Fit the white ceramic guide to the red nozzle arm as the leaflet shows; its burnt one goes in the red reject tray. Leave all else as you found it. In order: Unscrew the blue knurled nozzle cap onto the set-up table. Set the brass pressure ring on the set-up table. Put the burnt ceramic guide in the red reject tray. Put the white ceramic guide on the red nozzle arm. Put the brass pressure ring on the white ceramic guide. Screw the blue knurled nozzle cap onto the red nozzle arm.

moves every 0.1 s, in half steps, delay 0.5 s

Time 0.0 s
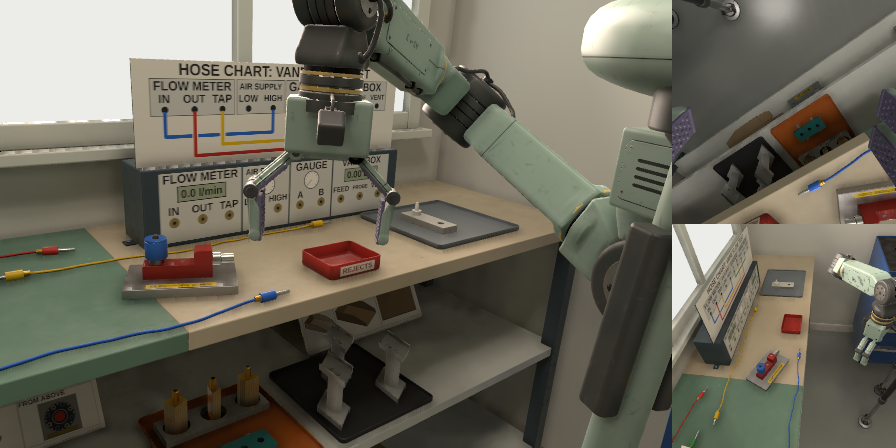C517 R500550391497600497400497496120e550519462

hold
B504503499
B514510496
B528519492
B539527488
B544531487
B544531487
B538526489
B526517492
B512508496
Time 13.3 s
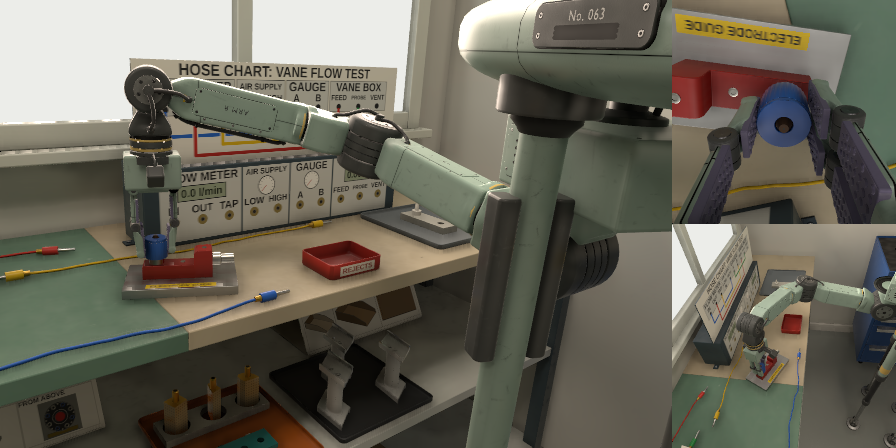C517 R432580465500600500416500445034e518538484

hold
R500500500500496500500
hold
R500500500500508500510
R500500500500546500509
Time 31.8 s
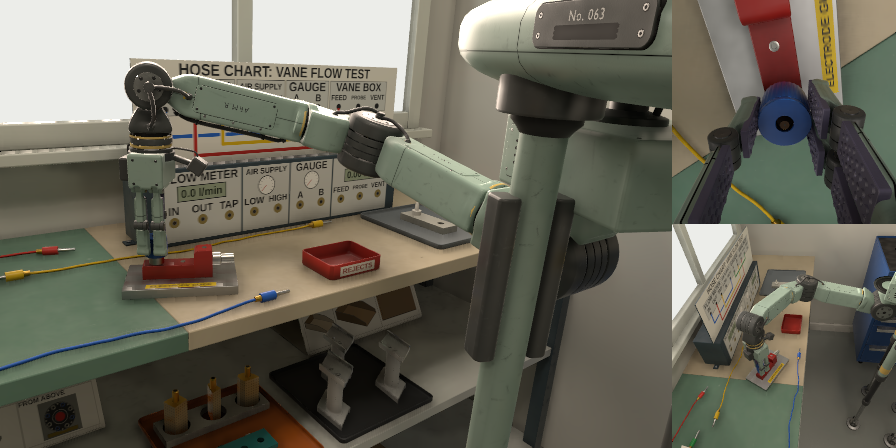C517 R432579465500600500500500400036e517538483

R500500500500610500500
R500498500500608500500
R500500500500608500500
R500500500501608502500
R500500500500610500500
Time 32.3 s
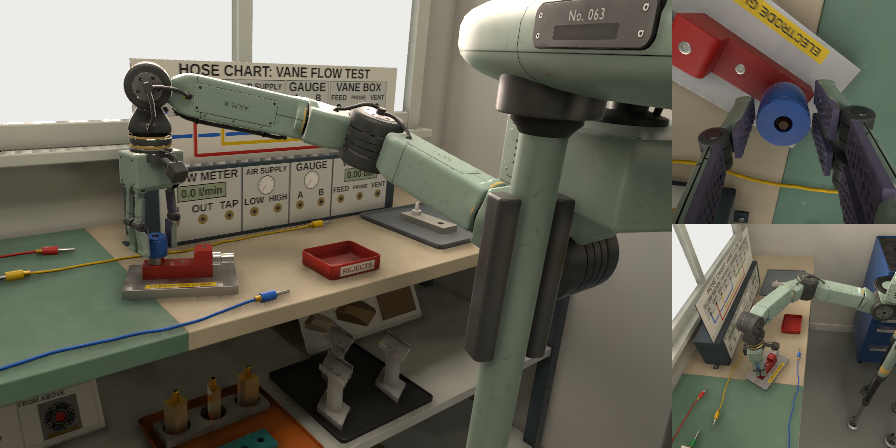C517 R432579465500600500419500441043e518535483

R502500499500608500500
R500500500500608500500
R500500500500608500500
R500500500500608500500
R500498500500608500500
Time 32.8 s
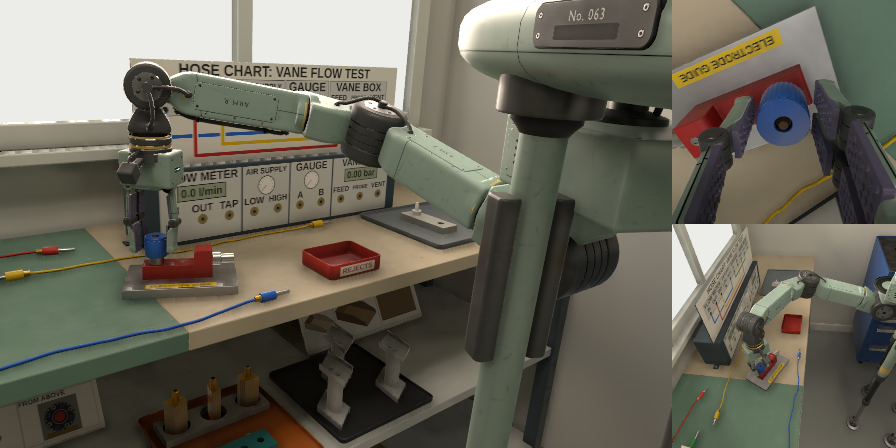C517 R432579464500600500406500534043e519532482

R500498500500608500500
R500500500501608502500
R500502500500606500500
R500500500500606500500
R500500500500610500500e501494497
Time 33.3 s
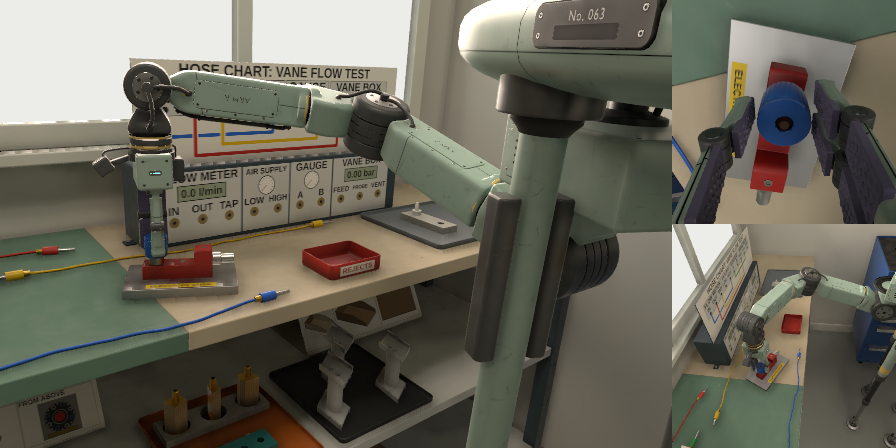C517 R432579464500600500478500597043e519529481

R500498500500608500500e501504502
R500500500500606500500
R500500500500600500487e500498500
R500500500500566500500
R500500500500518500500
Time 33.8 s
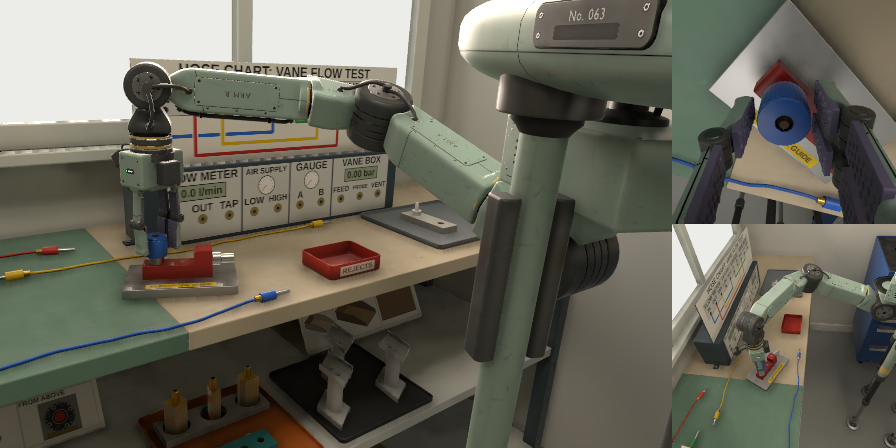C517 R432579465500600500569500573043e520525480

R500500500500460500500
R500498500500418500500
R500498500500398500500
R500498500500398500500
R500496500500394500500
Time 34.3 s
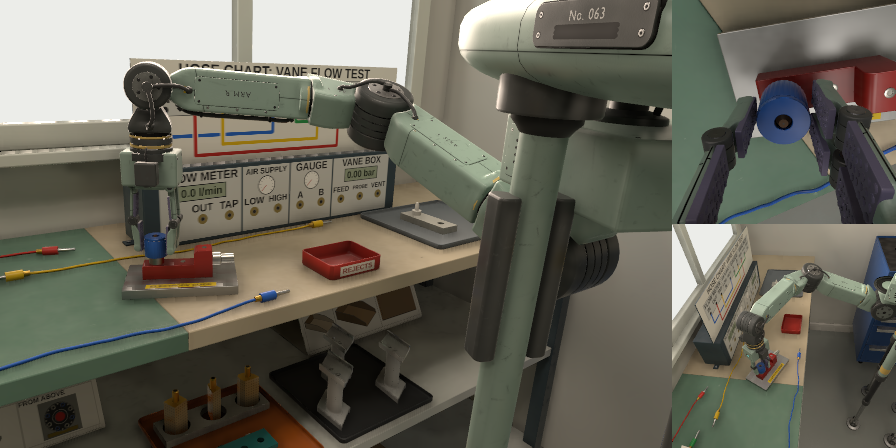C517 R432579464500600500600500504035e520525480

R500496500500394500500
R500496500500396500500
R500494500500396500500
R500494500500398500500
R500498500500394500500
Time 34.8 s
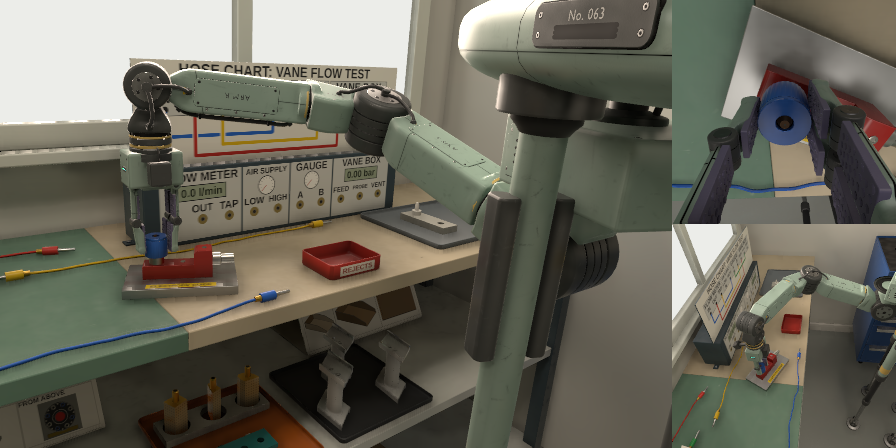C517 R432579464500600500570500572034e519529482

R500500500500396500500
R500500500500402500500
R502500499500440500500
R500500500500476500500
hold
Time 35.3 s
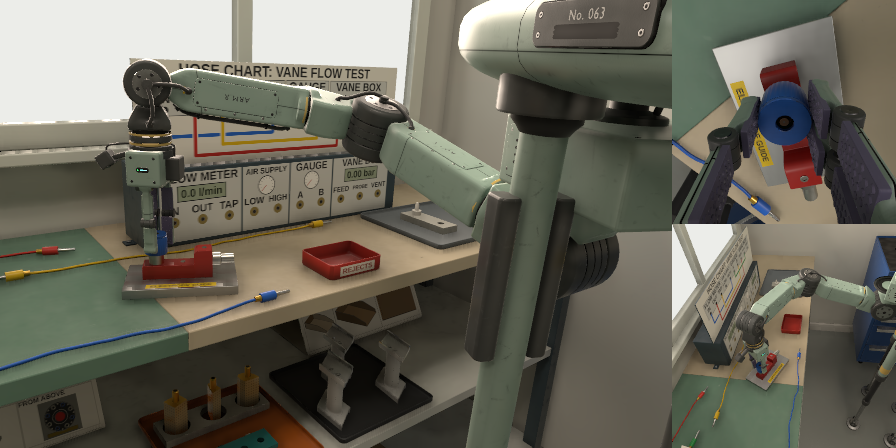C517 R432578465500600500483500599034e519532482

hold
R500482500
R500462500
R497448497500504500500
R490452495500510500500
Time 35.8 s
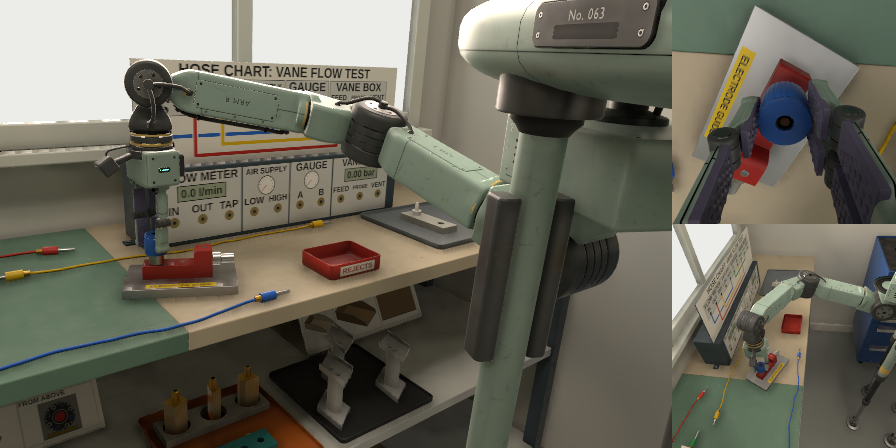C517 R432578465500600500433500574034e518533483

R478472490500520500500
R469494487500530500500
R464510486500536500500
R462516485500538500500
R462518485501536502500
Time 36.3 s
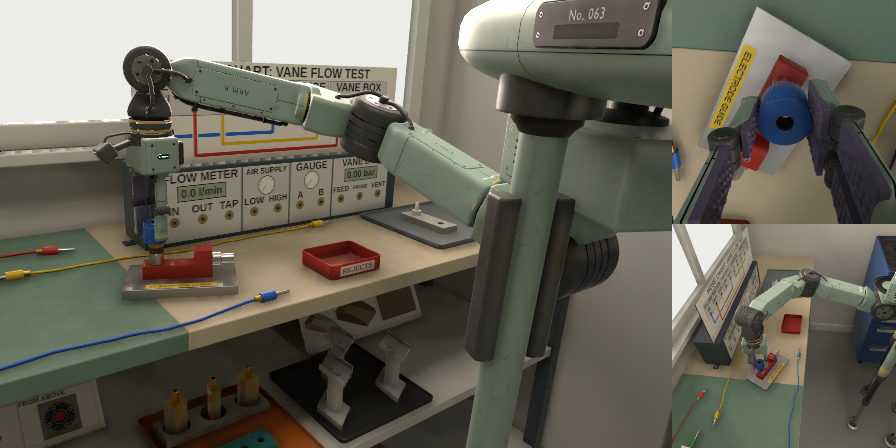C517 R431570464500600500435500576034e517529480

R461518483501536502500
R464518484500536500500
R464520484500536500500
R462526485501536502500
R462530485503536501500
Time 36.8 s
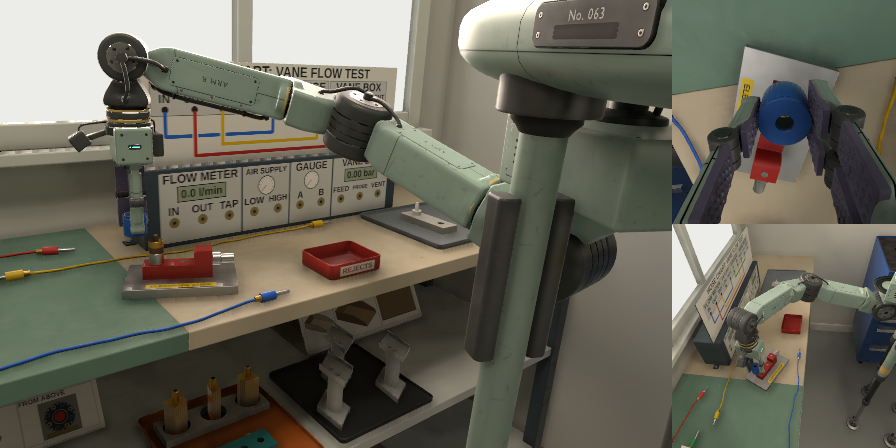C517 R423570461501600500459501591034e509530471

R466538485502534499500
R471548486500528500500
R481554491501520502500
R488550495501512502500
R496546499
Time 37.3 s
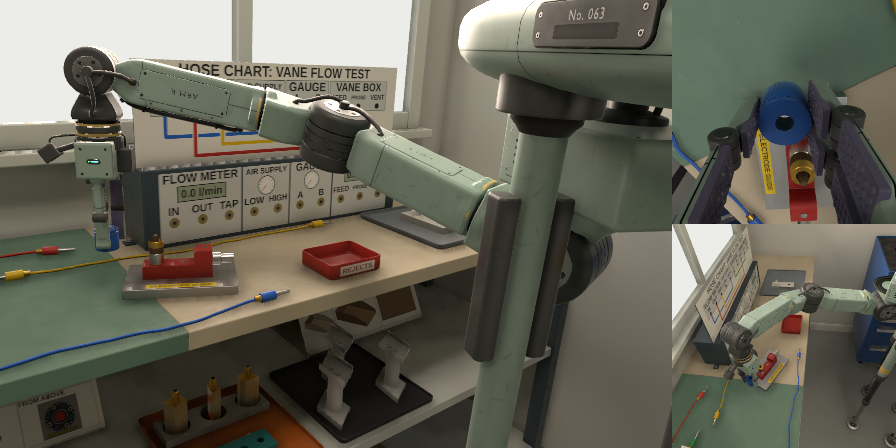C517 R413576457500600500490500600034e500534461

R498536501
R500522500
R500506500
hold
hold
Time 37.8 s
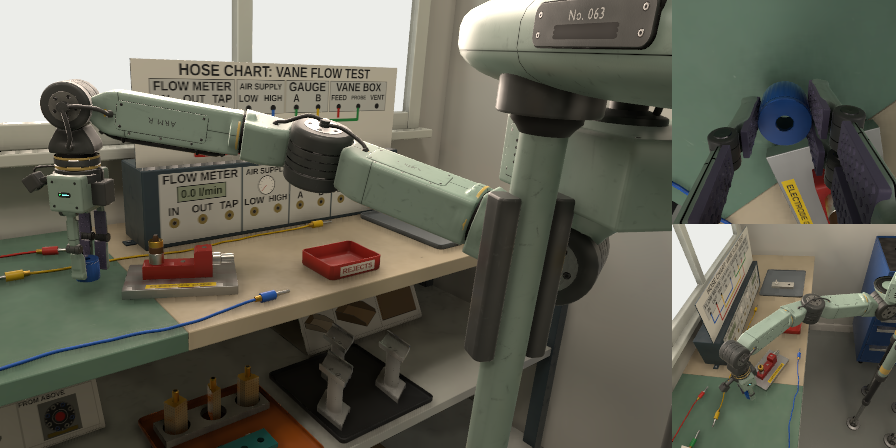C517 R407589454500600500510500599034e496540457

hold
R500500500500500500513
hold
hold
hold
R500496500
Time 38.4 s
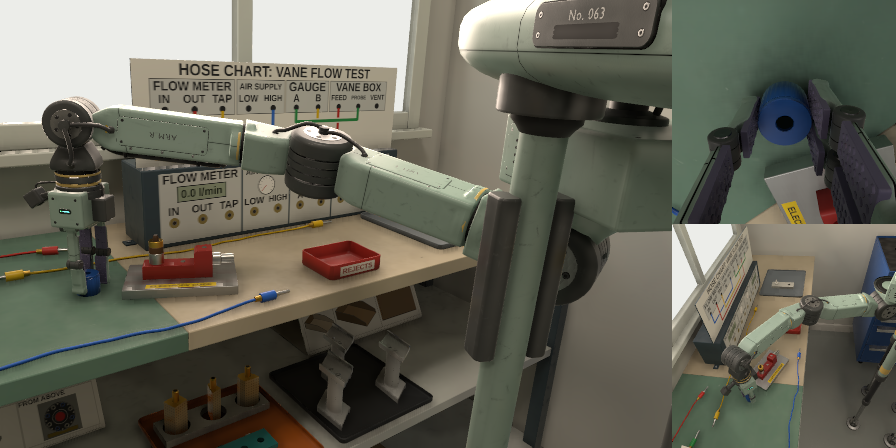C517 R407592454500600500510500599034e497542458

R500482500
R500462500
R502442499
R507430502500502500488
R522428510500506500500
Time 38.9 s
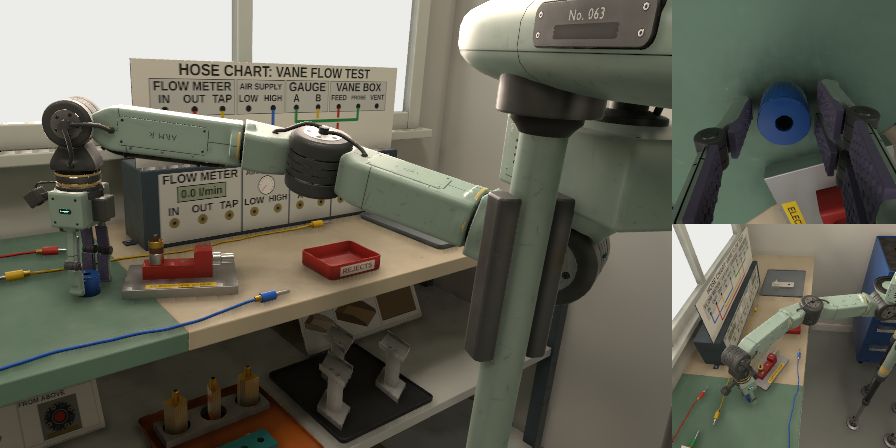C517 R407592454500600500510500599047e497542458

R541434518500510500500
R563452528500514500500
R577470532500518500500
R577482532499520498500
R570486528499518498500
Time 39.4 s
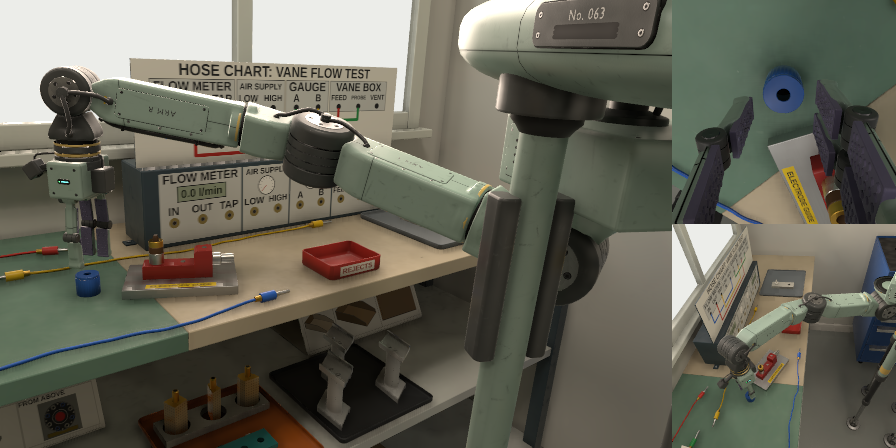C517 R409578455500600500512500599039e498535456

R552492519497512499500
R538494515497508499500
R517498507
R505500503499502498500
hold
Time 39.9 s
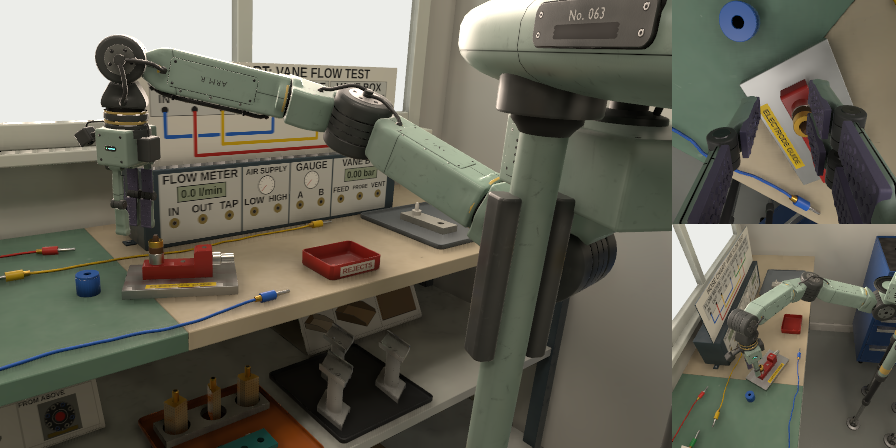C517 R427569462499600501527499596035e514527476

hold
R500512500
R500522500
R500528500
R500528500
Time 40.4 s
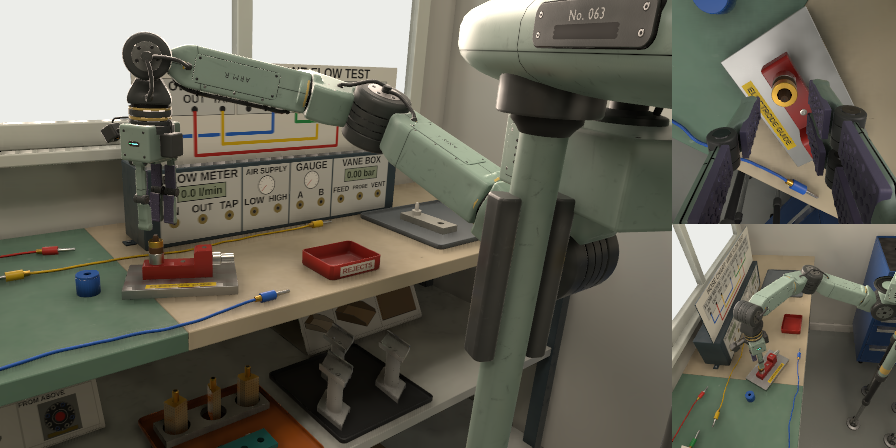C517 R432568465500600500531500595035e519526480

R500528500
R500522500
R500512500
hold
hold
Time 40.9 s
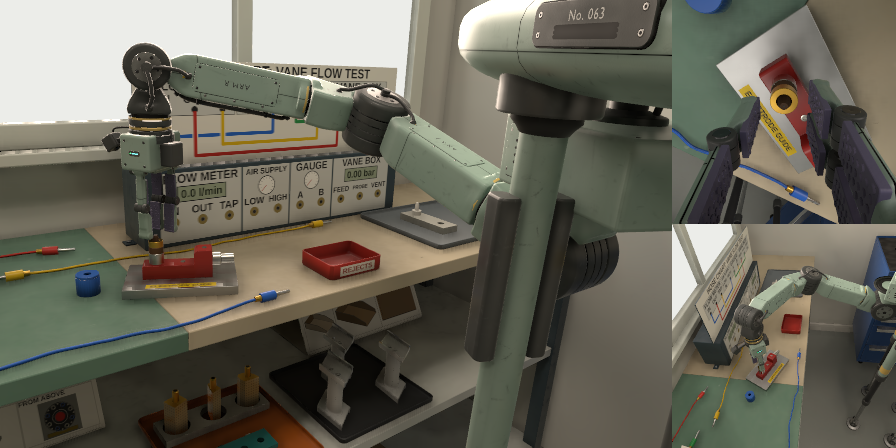C517 R432574465500600500531500595035e519529481

R500500500500500500482
hold
hold
hold
hold
hold
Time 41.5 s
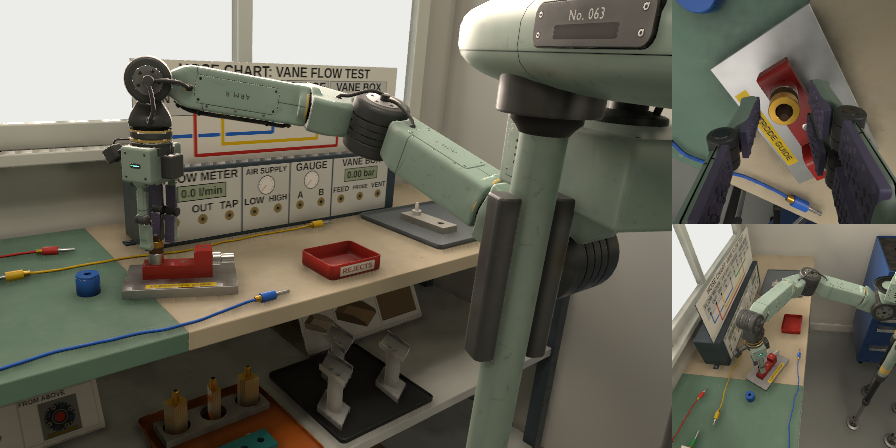C517 R432577465500600500531500595035e519530482

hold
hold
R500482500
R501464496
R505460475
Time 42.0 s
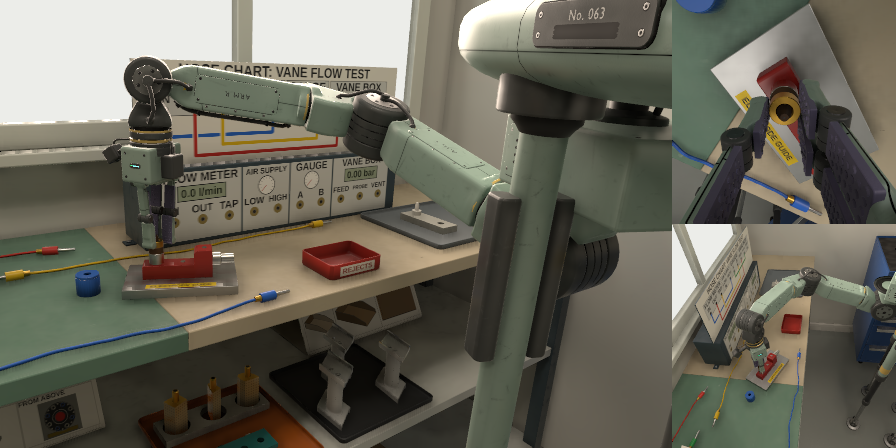C517 R432577465500600500531500595021e519530482

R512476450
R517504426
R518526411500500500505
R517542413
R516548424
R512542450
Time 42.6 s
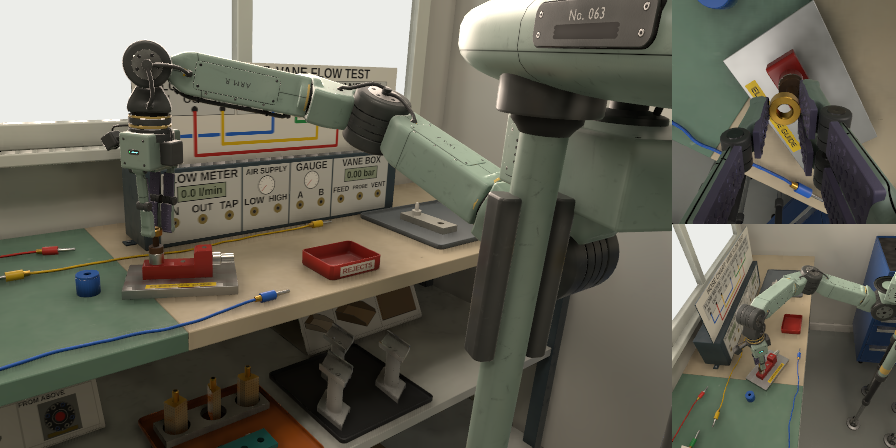C517 R433570460500600500531500595022e519527480

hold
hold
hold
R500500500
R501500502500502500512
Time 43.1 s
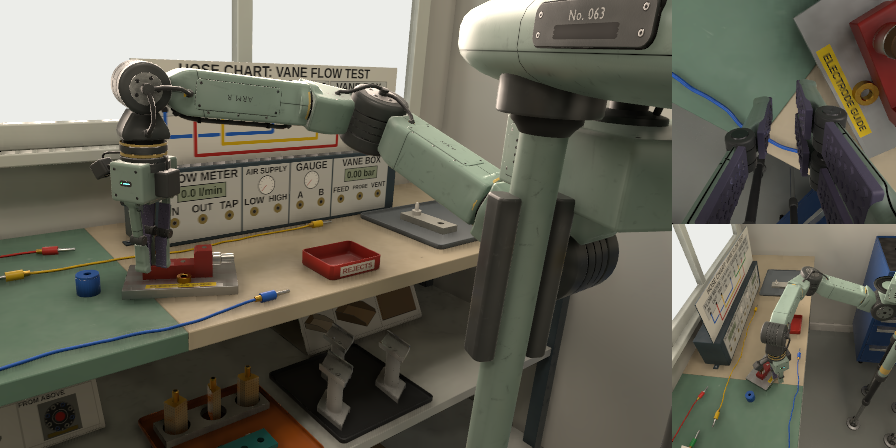C517 R437580440500600501531499595017e517528479

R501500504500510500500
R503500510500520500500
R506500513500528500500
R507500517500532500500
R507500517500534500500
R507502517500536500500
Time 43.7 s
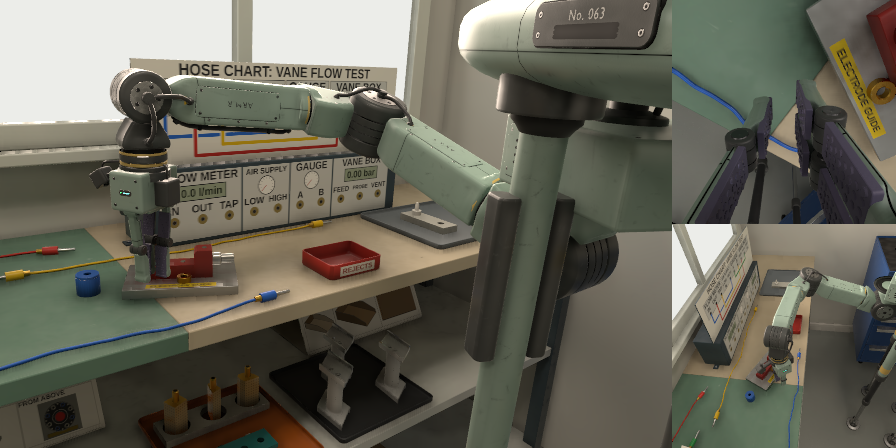C517 R437580440500600500532500595018e518528480

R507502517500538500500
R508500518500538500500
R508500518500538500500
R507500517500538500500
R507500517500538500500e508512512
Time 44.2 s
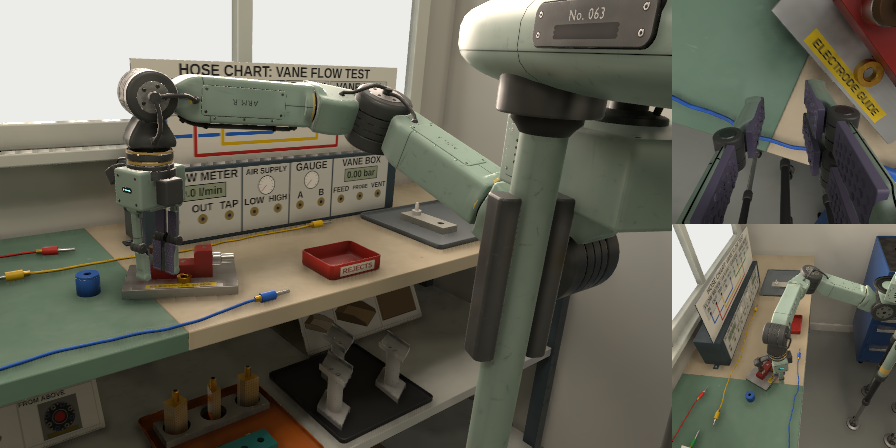C517 R439580443500600500556500583029e521527482

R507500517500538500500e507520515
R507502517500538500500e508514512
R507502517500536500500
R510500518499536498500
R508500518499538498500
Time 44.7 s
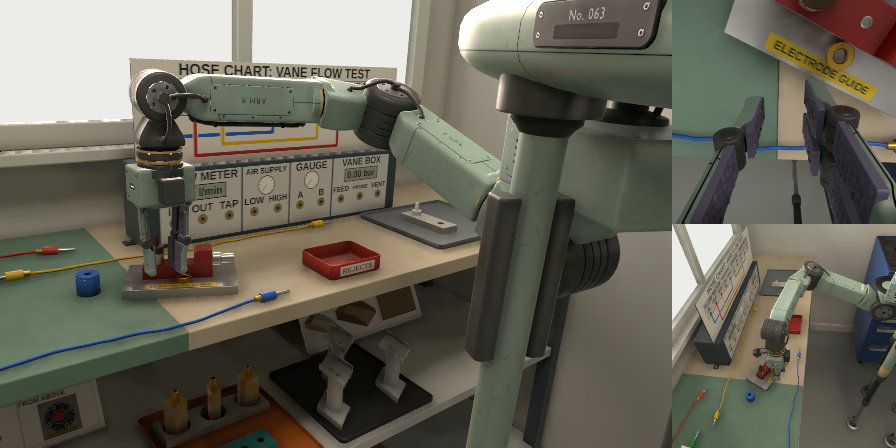C517 R441581448500600500581500558029e524526484

R507500517500538500500
R507502517500536500500
R507502517500534500500
R506500513500530500500e507510510
R505500509500522500500e504520511
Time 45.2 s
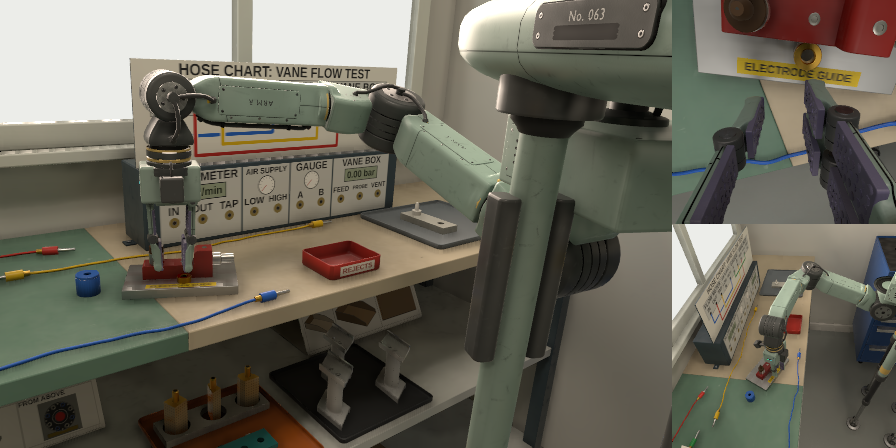C517 R443581452500600500596500528029e526527486

R502500508500514500500e500516508
hold
hold
hold
R498510501
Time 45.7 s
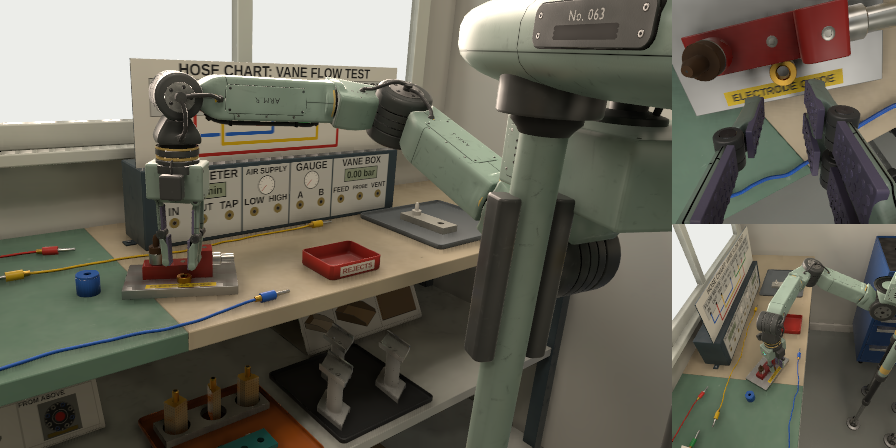C517 R445581456500600500600500497029e529527488

R499518503
R499524504
R497522505
R497520505
R497520503
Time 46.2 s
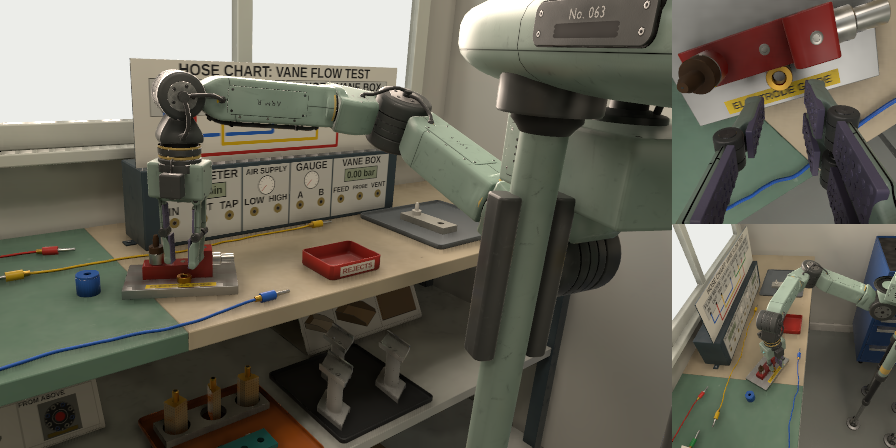C517 R445581457500600500600500493029e529528489

R499522504
R499520503
R499512503
hold
hold
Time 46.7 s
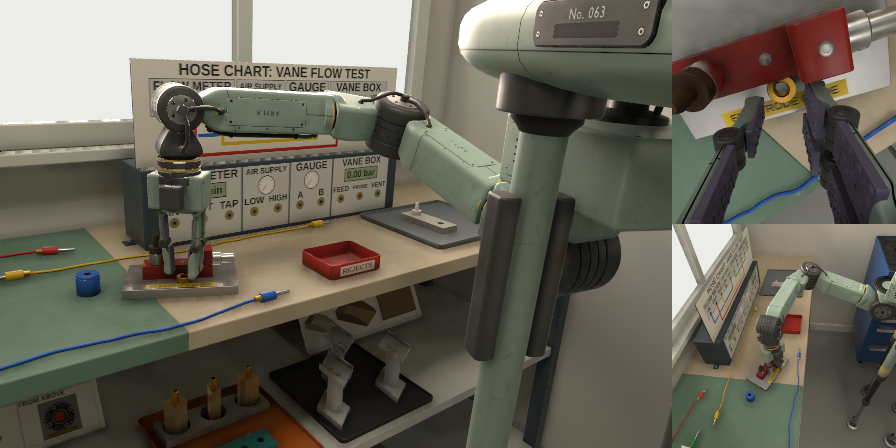C517 R444587458500600500600500493029e528531489

R500500500500500500488
hold
hold
hold
hold
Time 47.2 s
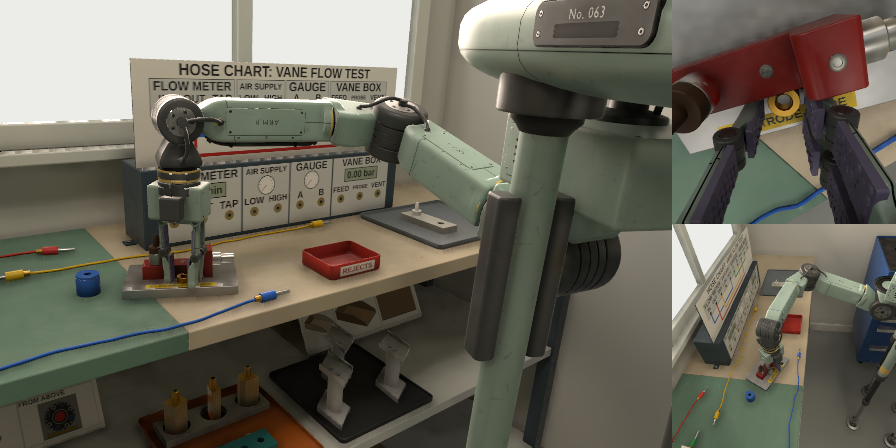C517 R444590458500600500600500493029e528532490

hold
hold
hold
R501484491
R502470479500496500500
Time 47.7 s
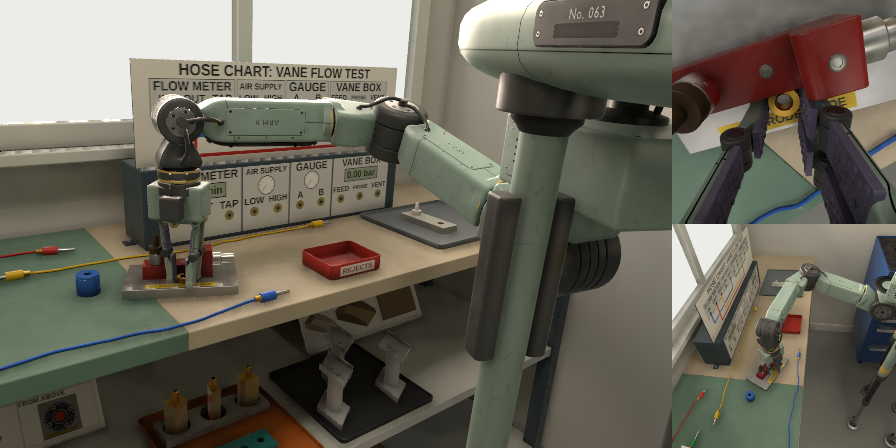C517 R444590458500600500600500493022e528532490

R500470466500486500500
R496484459500474500500
R491496457500466500500
R486502456500464500500
R486502456500464500500
R486504456498462501500
R488506456498462501500
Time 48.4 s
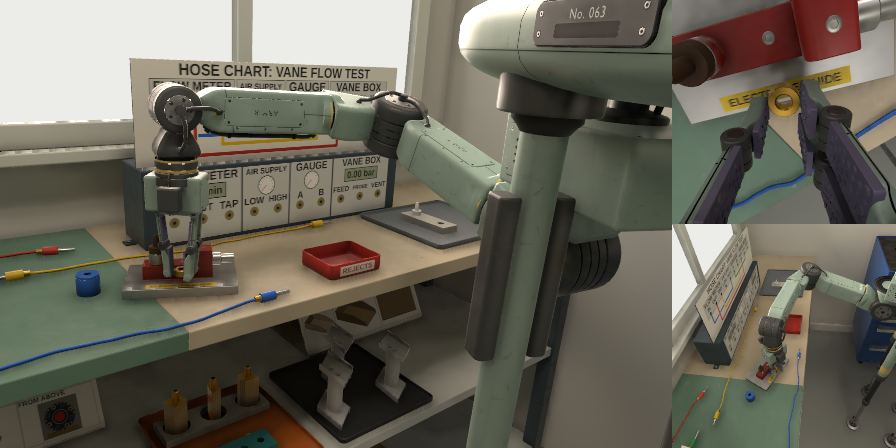C517 R444585452500600500600500503022e527530488

R489512457500464500500
R491522463500470500500
R492532473500478500500
R495538485500488500500
R498534494
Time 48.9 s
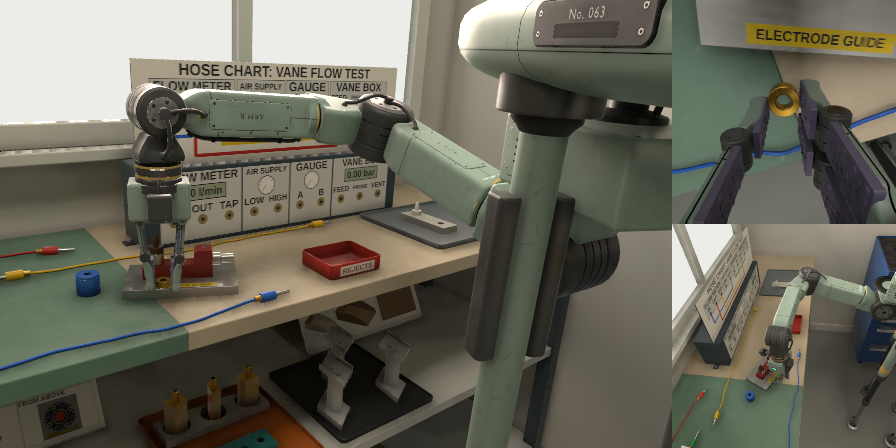C517 R440586441500600500593500536022e520532483

R500522500501498502500
hold
hold
hold
R500500500499500498511
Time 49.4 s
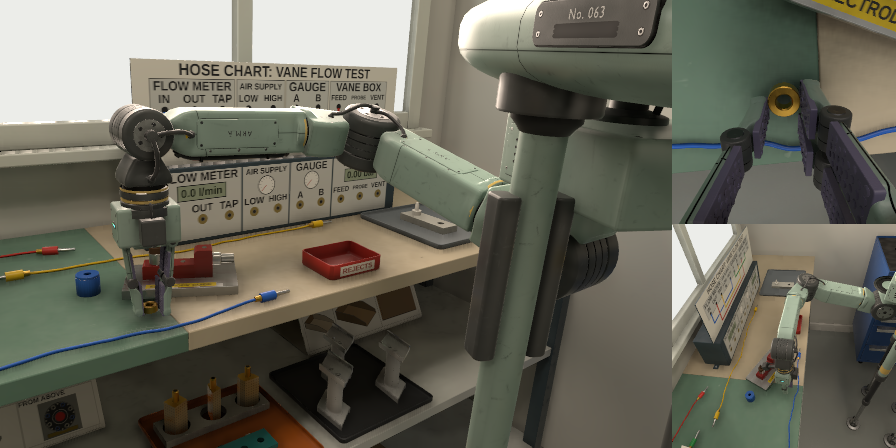C517 R439594435500600500586500552022e516536481

hold
hold
hold
hold
hold
R500488500
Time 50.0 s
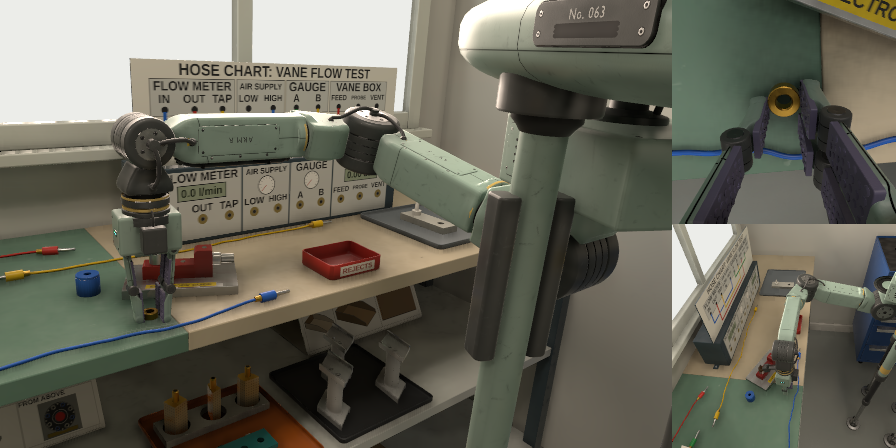C517 R439595435500600500585500552023e516536481

R500468500
R501444502501500502500
R500424508506498505500
R500422521511494509503
R499432538519488515500e524462503
R498452549524486518500
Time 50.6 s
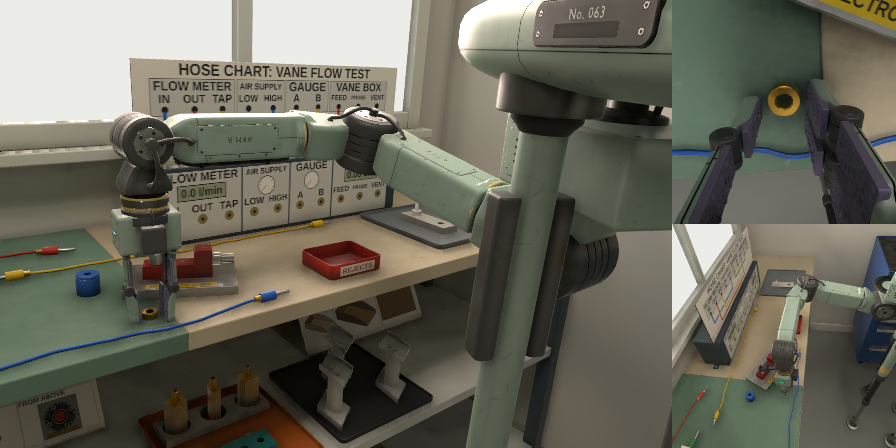C517 R439593435500600500585500552033e516535481

R499470551525484519500e535480518
R499478551526484521500e533496525
R499482551526484521500e534504527
R498486549525486519500e533506525
R499488544524488518500e529512525
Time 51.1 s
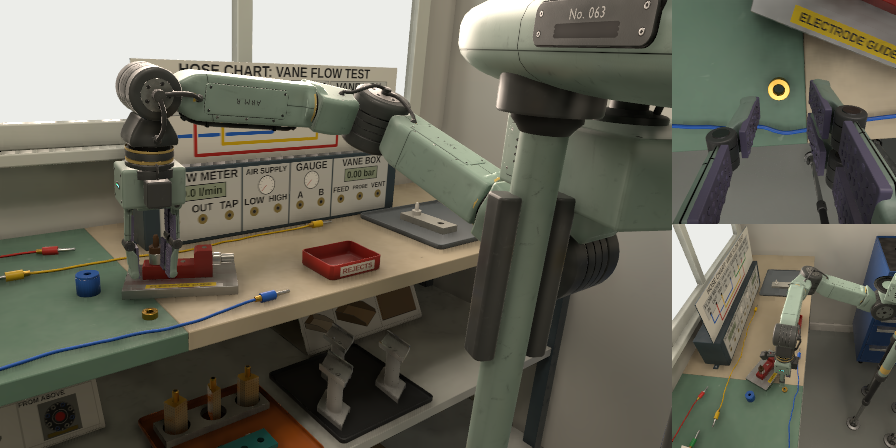C517 R438575440492599510582501557036e521525481

R499488536520490517500e522518523
R498490526514492512500
R499496517508494506500
R500498508505498503500
hold
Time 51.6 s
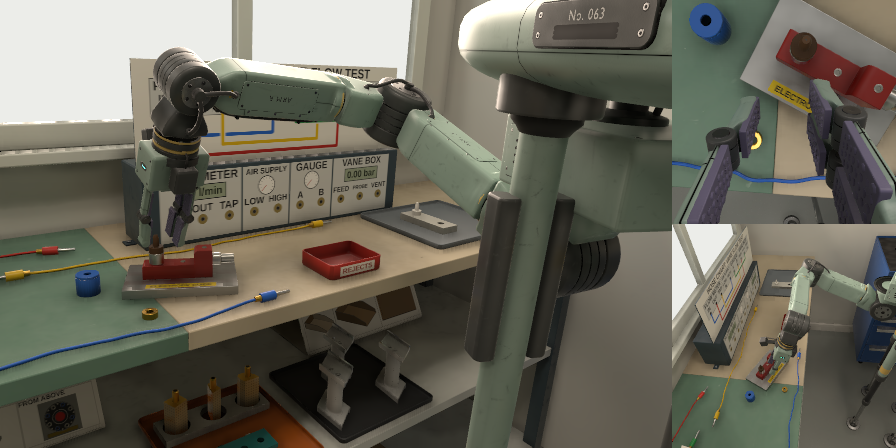C517 R438570454471591529573501568036e530526488

hold
hold
R495512504
R490522509
R487528512
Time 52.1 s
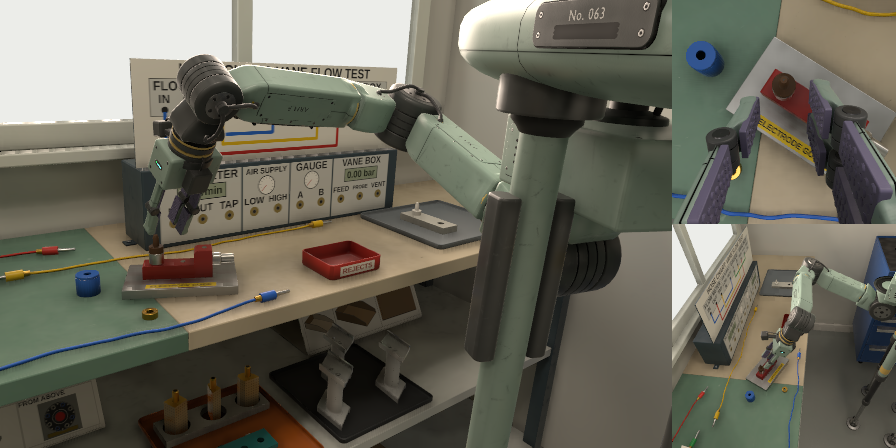C517 R438568459463586536569500572036e533527490

R487528512
R487528512
R487528512
R489526512
R492520509
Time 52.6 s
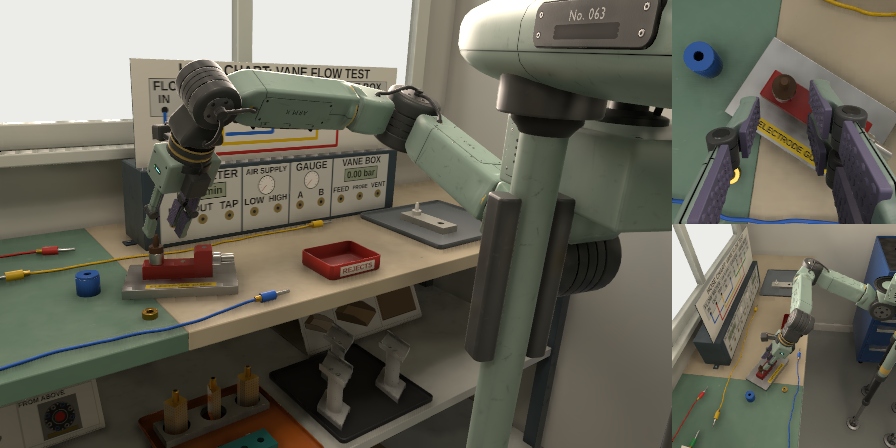C517 R437571460463586536569500572036e532529491

R495512506
hold
hold
R500500500500500500481
hold
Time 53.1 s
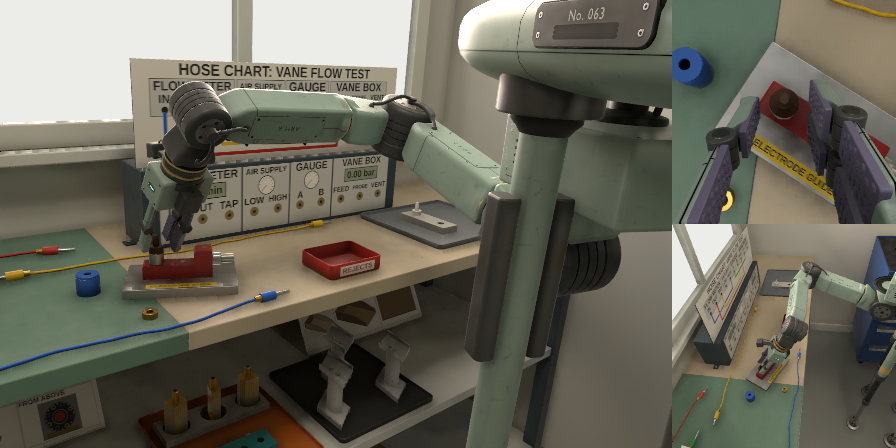C517 R434579463463586536569500572036e531532491

hold
hold
hold
hold
hold
hold
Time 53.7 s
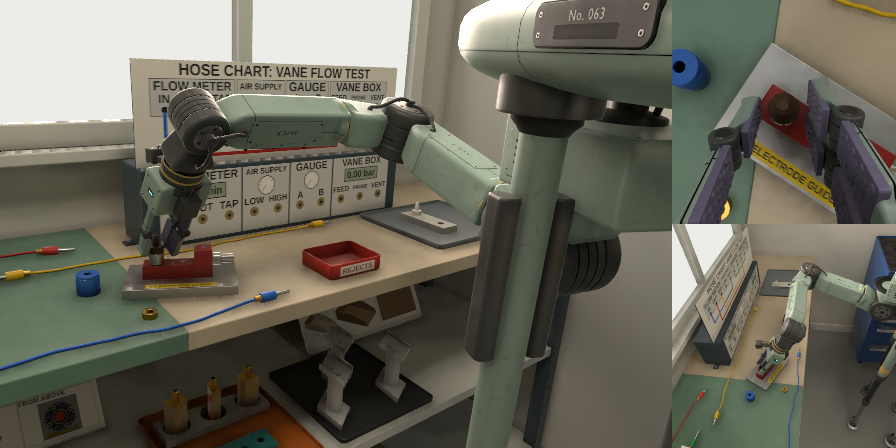C517 R433580463463586536569500572027e531533491

R500482500
R502462499
R509446503500498500500
R524446511498494501500
R551458524497488499500
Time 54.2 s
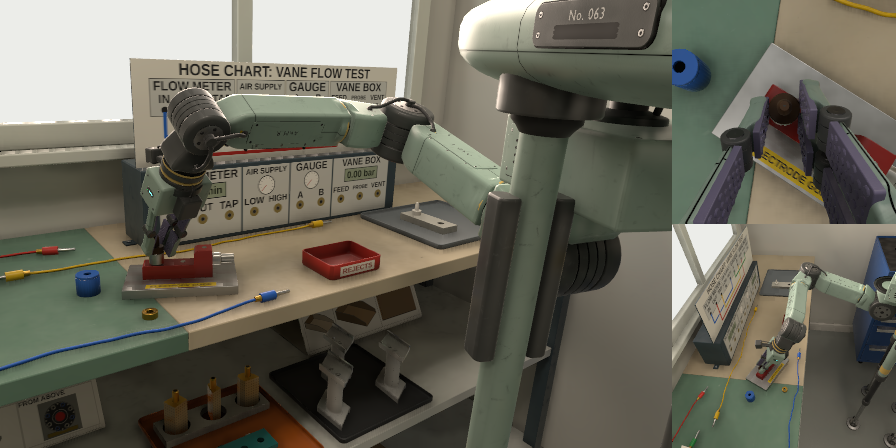C517 R433580463463586536569500572021e531533491

R578472534496482499500
R592484538496478499500
R597488541497478497500e610524543
R601492542501478496500e609528535
R601496542502480493500
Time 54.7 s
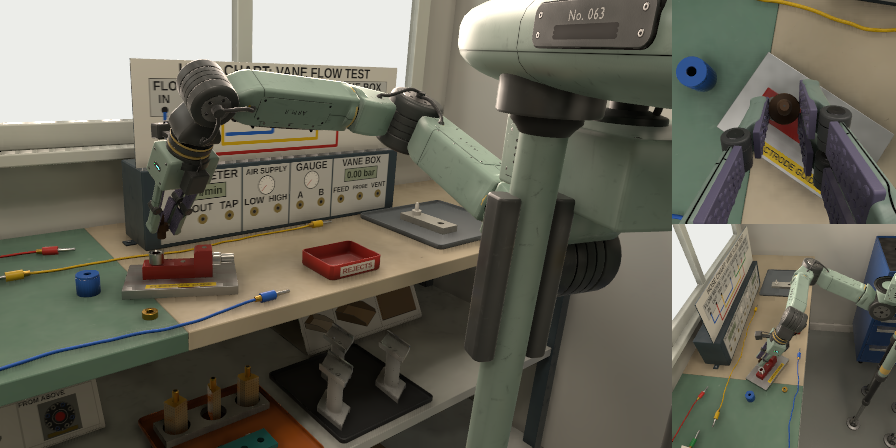C517 R439568466461586533566501575021e538528493

R597500541504480492500
R599504542506480492500
R599508540506480494500
R599510542505480496500e613548498
R597514541500478500500e613568492
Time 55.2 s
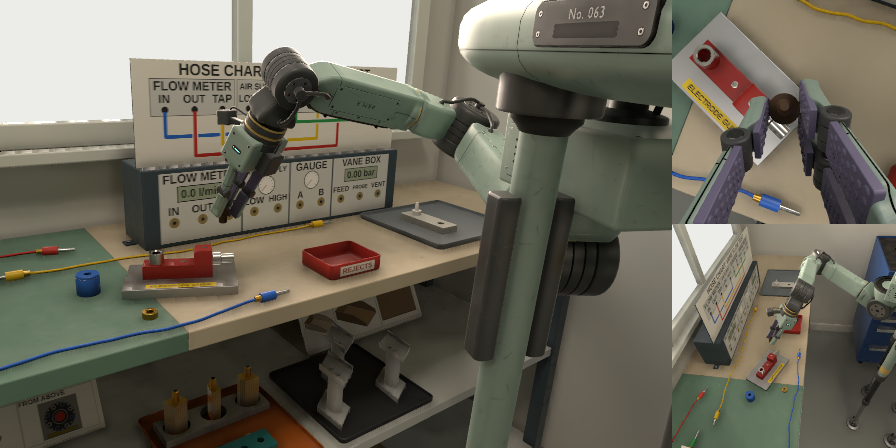C517 R464565476457587525550500586021e566533504

R597520541496478501500e614580483
R594524540495478504500
R589530537495478506500
R568542529495482506500
R546556519496488501500
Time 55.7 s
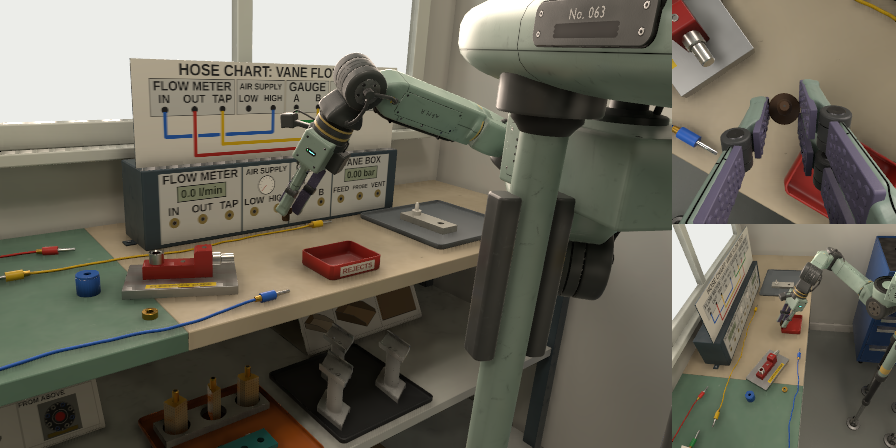C517 R489566487455587520533495594021e596545504

R522554510498494501500
R509544503
R502522499
R500508500
hold
